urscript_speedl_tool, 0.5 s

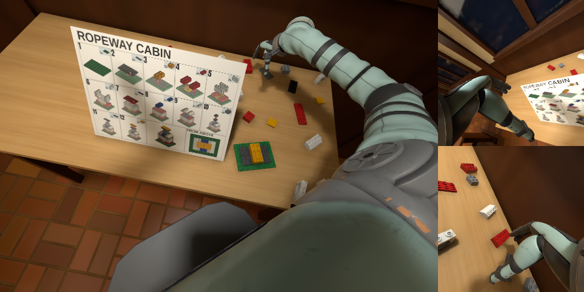R 206 500 577, -1 100 -2, -32 1 95, 78, tips 12 -6 104, 18 85 106, 3 84 105. L -190 101 252, 0 100 0, 49 0 -87, 81, tips 13 10 103, 18 -89 104, 3 -90 105. Base. Head -30 55. Camera 1280, 9 90 42, 100 -10 0

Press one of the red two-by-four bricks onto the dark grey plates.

speedl(in_tool([0.010, 0.121, 0.054, 0.00, -0.01, 0.38]), a=5) # right
rq_move(10) # right
set_thumb([0.000, 0.000, 0.000]) # right
set_index([0.000, 0.000, 0.000]) # right
set_middle([0.000, 0.000, 0.000]) # right
speedl(in_tool([0.000, 0.000, 0.000, 0.00, 0.00, 0.00]), a=5) # left
rq_move(0) # left
set_thumb([0.000, 0.000, 0.000]) # left
set_index([0.000, 0.000, 0.000]) # left
set_middle([0.000, 0.000, 0.000]) # left
set_base([0.000, 0.000, 0.000])
set_head([0.00, 0.00])
